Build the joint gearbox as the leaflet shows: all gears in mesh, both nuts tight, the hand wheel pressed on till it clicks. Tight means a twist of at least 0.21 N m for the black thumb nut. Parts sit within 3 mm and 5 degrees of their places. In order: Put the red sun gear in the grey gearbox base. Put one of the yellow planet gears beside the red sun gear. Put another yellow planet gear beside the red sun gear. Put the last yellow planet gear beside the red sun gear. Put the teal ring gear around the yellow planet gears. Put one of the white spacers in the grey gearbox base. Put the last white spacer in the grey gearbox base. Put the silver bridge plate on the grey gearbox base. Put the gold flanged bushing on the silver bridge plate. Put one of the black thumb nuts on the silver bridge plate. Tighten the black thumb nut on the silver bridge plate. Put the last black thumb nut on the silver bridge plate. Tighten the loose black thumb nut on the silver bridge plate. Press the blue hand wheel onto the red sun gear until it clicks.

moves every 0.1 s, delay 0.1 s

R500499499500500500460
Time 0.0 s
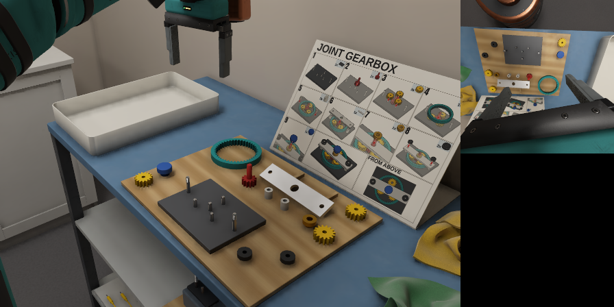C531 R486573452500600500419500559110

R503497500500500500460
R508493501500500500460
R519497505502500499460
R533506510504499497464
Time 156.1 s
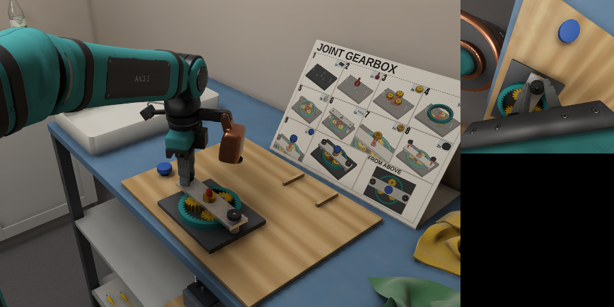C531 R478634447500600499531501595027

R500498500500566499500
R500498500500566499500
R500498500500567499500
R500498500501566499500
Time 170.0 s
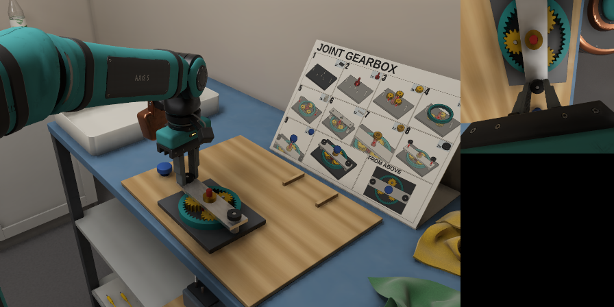C531 R478634447500600498425499434026

R500498500501561499500
R500498499501561499500
R500498499501562499500
R500498499501562498500
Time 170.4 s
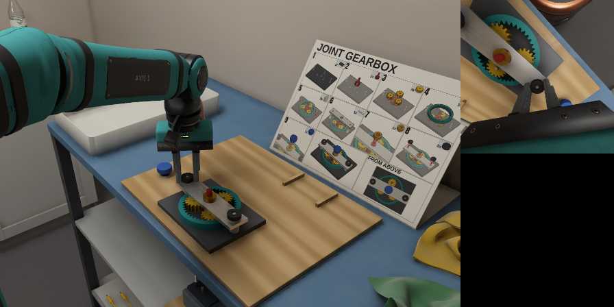C531 R478634447500600499400500503026

R499498499500561498500
R499498499500561499500
R499498499500561499500
R500498499500561499500
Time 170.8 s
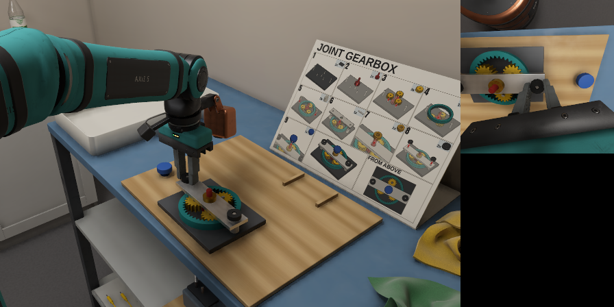C531 R478634447500600500430500572026

R499498499500556499500
R499498499500549499500
R499498500500539499500
R499498500500529500500
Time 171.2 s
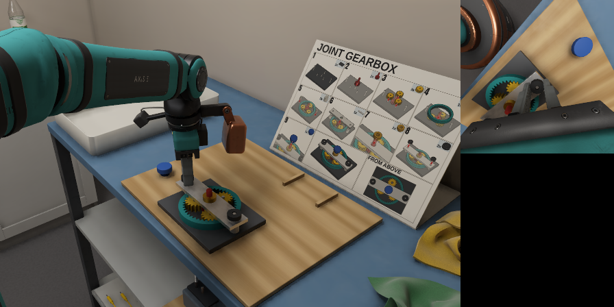C531 R478634447500600500490500600026

R499498500500523500500
R499498500500520500500
R499498500500520500500
R499498500500520500500
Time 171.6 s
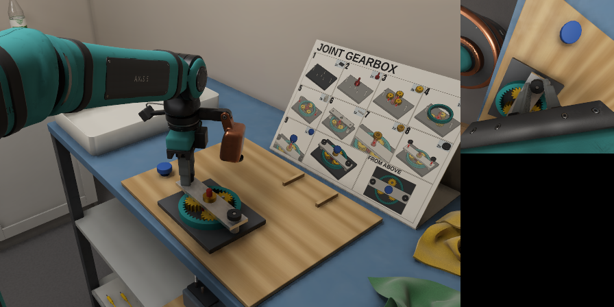C531 R478634447500600500519500598025

R499498500500520500500
R499498500500521500500
R499498500500521500500
R499498500500521500500
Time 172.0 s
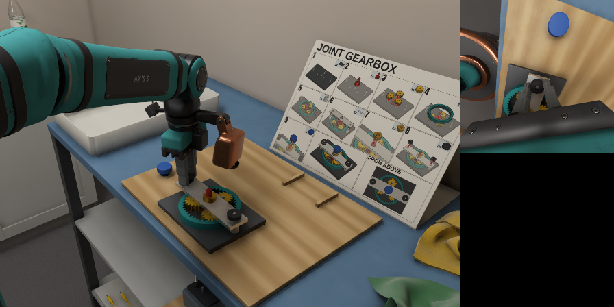C531 R478634447500600499542500591026

R499498500500521500500
R500498500500521500500
R500498499500521499500
R500498499500521499500
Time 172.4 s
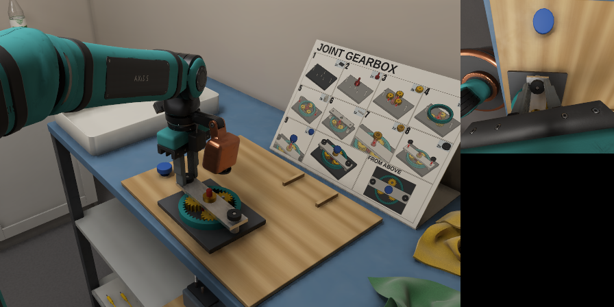C531 R478634447500600499563501578027

R500498499500520500500
R500498499500520500500
R500498499500520500500
R500498499500520500500
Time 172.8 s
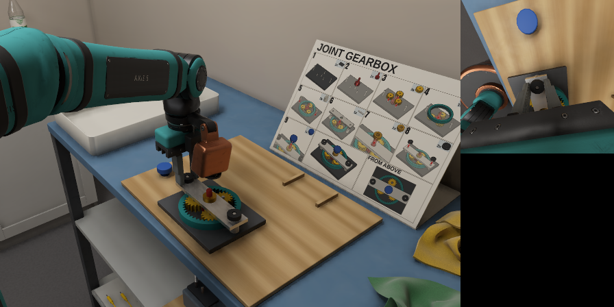C531 R478634447501600499580500560028

R500499499500520500500
R500499499500520500500
R500499500500520500500
R500499500500520500500
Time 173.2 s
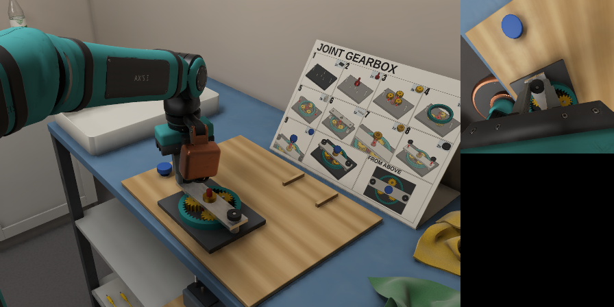C531 R478633447500600499592500538026

R500499499501515499500
R500499499501510499500
hold
hold
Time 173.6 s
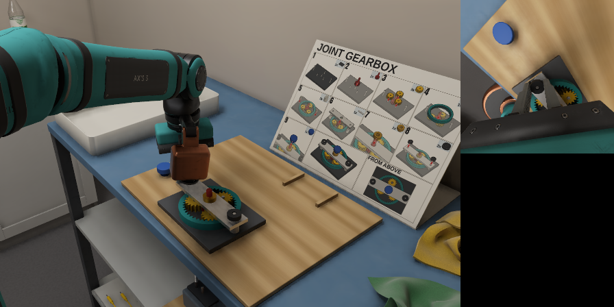C531 R478633448501600499597499524026

hold
R500499499500501500514
R500499499500501500508
hold
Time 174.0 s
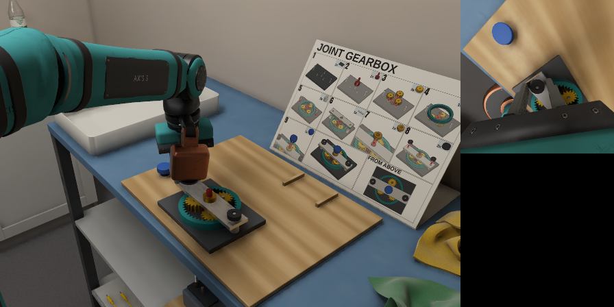C531 R478633447501600499597499523039

hold
R499497499
R499491499
R499485500
R499478501500498500500
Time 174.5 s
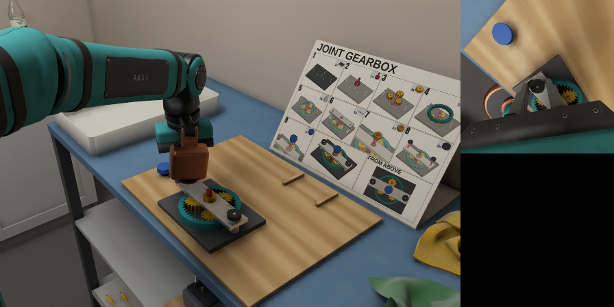C531 R478633447501600499597499523034

R498476503499494500500
R495481506498485500500
R492487510497475499500
R491494512496466498500
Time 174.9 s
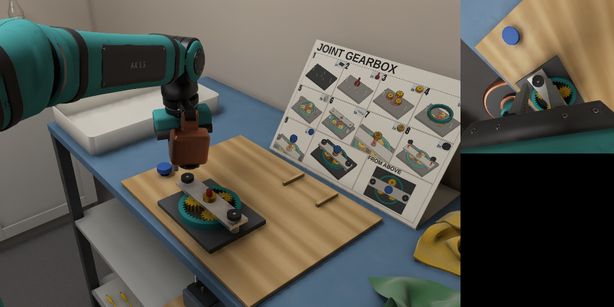C531 R477625449501600498595500530034

R490496513496461497516
R490498513496459497500
R490498514497458497500
R490499514498458496500
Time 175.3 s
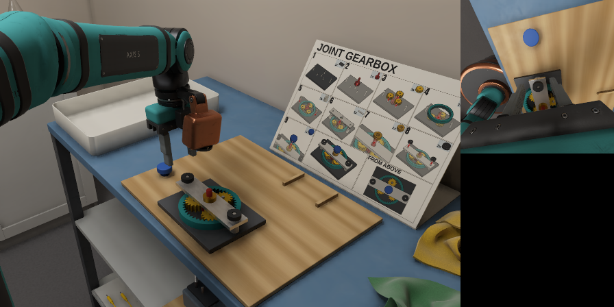C531 R474624454506600494573500569050

R490500514498458496500
R490501513499458495500
R490502513499458495500
R490503513500458495500
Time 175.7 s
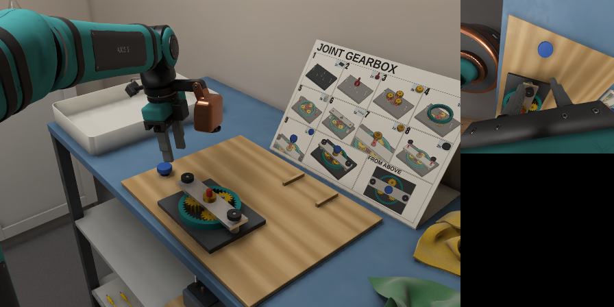C531 R471624459513599496528500596050

R490503513501458496500
R491504512501458496500
R491505512502458496500
R491507511503459495500
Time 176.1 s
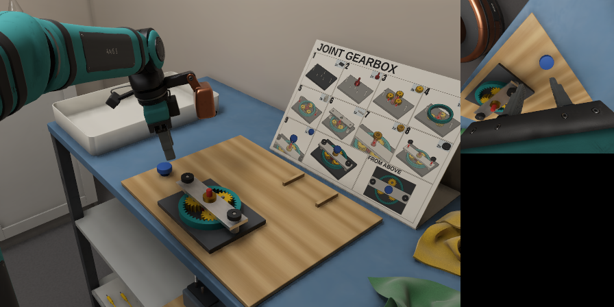C531 R467626464519598504476500597050

R492508511504459496500
R493509509504459496500
R494511508504460497500
R495512506504465498500
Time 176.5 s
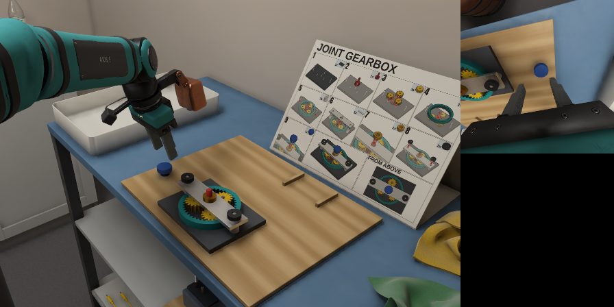C531 R464629468518597517431500572050

R496512504504472499500
R498511502503481499500
R499509500502489500500
R499505500501495500500
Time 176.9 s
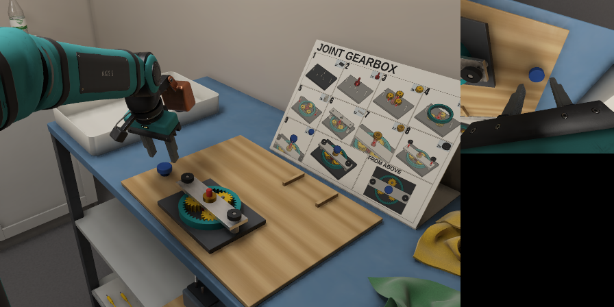C531 R463633470513596527409500542050

hold
R500499499
hold
hold
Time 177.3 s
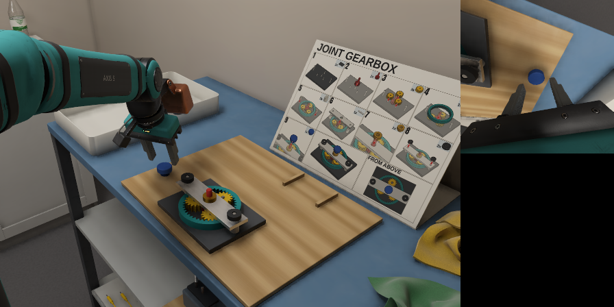C531 R463635471511595528407500538050

R500503499
R500508499
R500512499
R500513499
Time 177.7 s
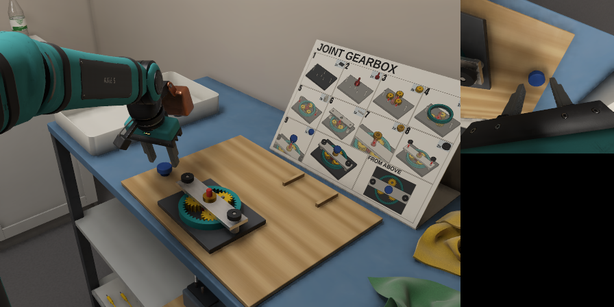C531 R463637471511595528408500538050

R500511499
R500509499
R500505499
hold
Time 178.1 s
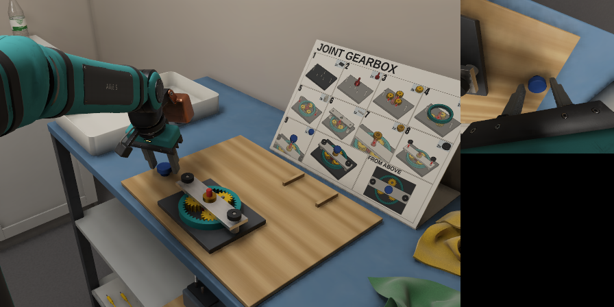C531 R463641471511595528408500538050

R500500499
R500500499500500500476
hold
hold
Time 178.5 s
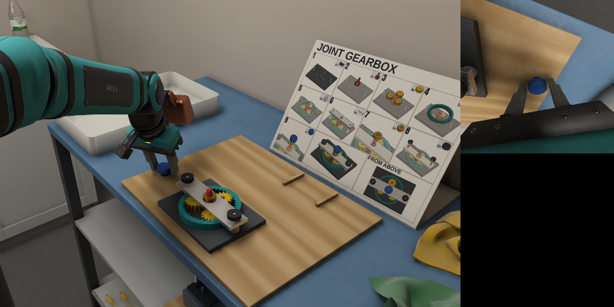C531 R463642471511595528408500538035

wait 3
R500491499
R501483498
R505468492500501500500
R511458483500503500500
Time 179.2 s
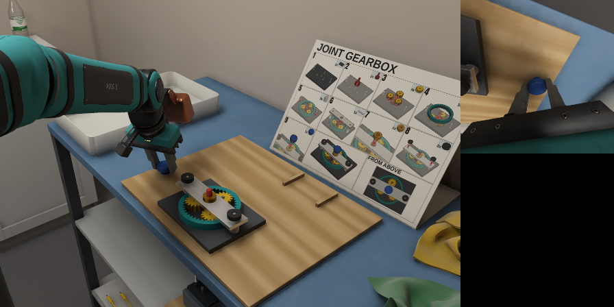C531 R463640470511595528408500538034

R521456471500504500500
R529460461500505500500
R535470453500505500500
R538479449500506500500
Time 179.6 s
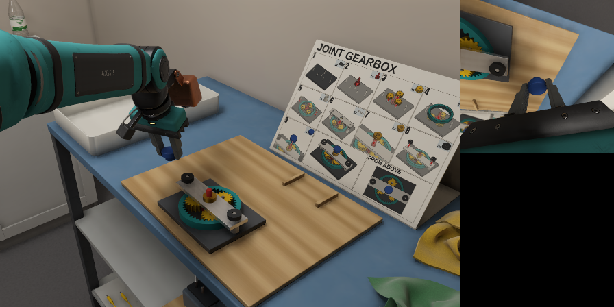C531 R469626462512595528409500542034

R539488447500506499500
R538494448499505499500
R534501453499504499500
R529505461499504499500
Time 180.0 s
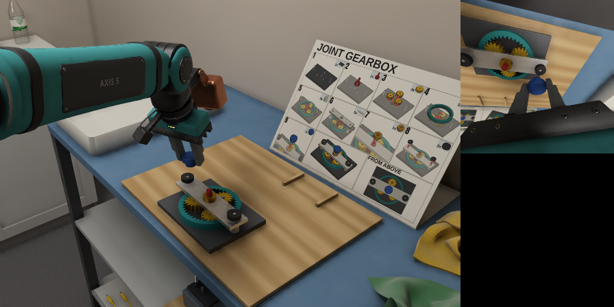C531 R482620444514595527412499548034

R520509473
R511510484
R505508493
R501506497500500500500
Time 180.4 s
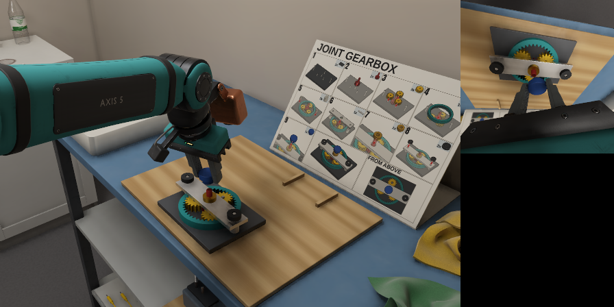C531 R490623433515595526414500551034

hold
hold
R500499499
hold
hold
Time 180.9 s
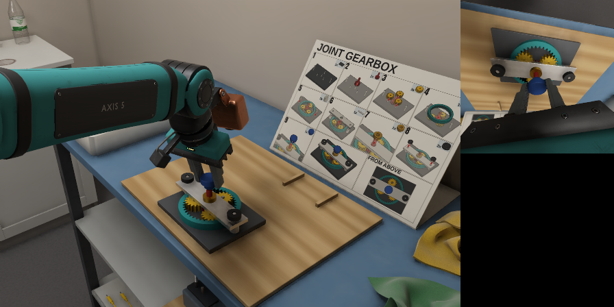C531 R491625432515595526414500551034

hold
R499500499
R499501499
R499502499
R499502499
R499503499
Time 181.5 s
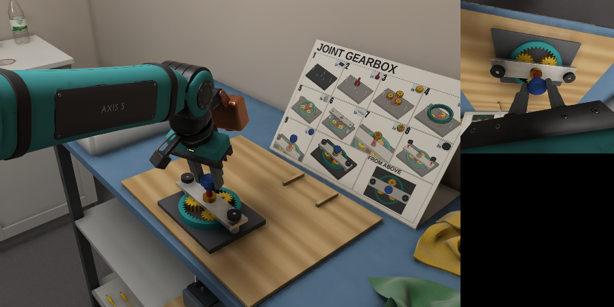C531 R491625432515595526414500551034

R499504499
R500505499
R500505499
R500505499
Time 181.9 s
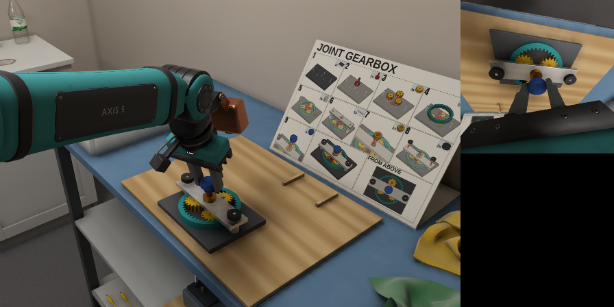C531 R491627432515595526414500551034

R499505499
R499506499
R499505499
R499506499
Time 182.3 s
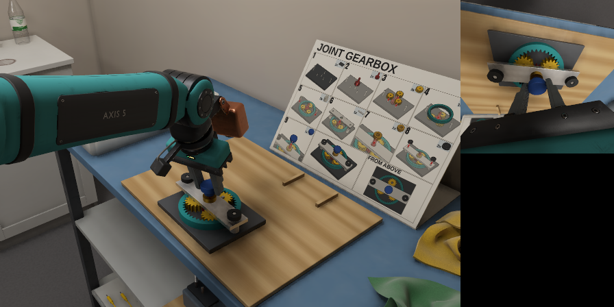C531 R491629432515595526414500551034

hold
hold
R500503499
R500500499
R500497499
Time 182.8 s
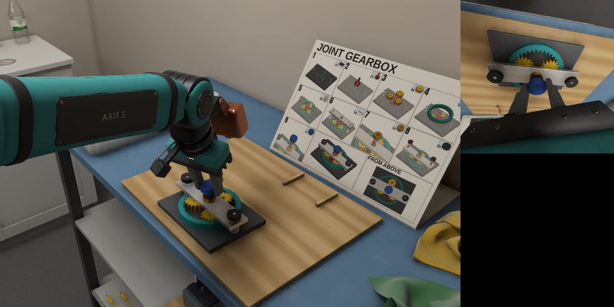C531 R491629432515595527414499551034

R500495499
R500494499
R500494499
hold
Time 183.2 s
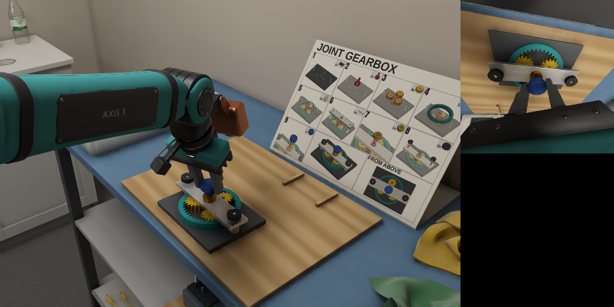C531 R491628432515595526414500551034

hold
R500498499
R500500499
R500501499
R500503499
hold
R500501499500501500514
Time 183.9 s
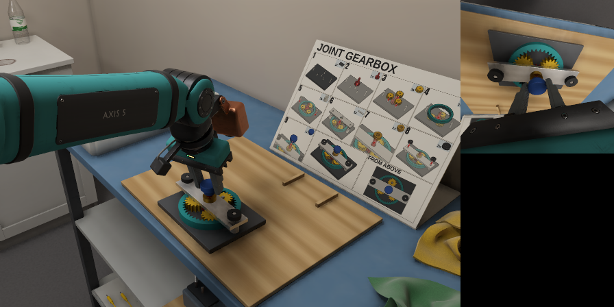C531 R491628432515595526414500551034

R500499499500501500508
hold
hold
R499498500
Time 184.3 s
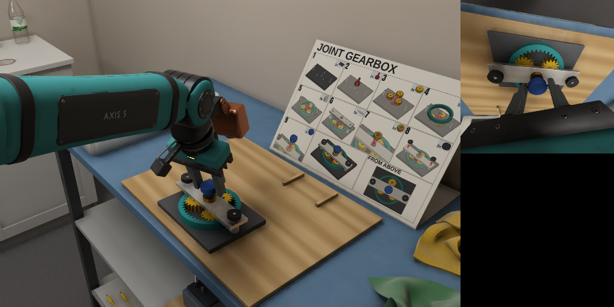C531 R491629432515595526414499552042

R499493500
R499485499
R498471496
R496458492
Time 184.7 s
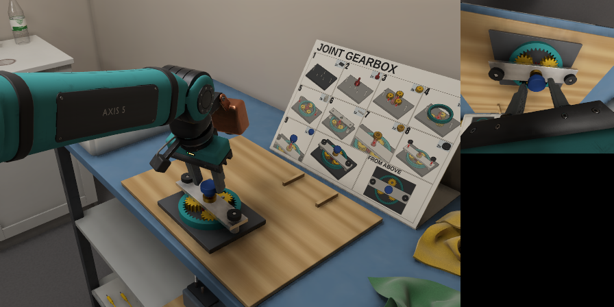C531 R491626432515595526414500551042

R490450483
R484450472500499500540
R480454464499499500540
R478458461499499500540
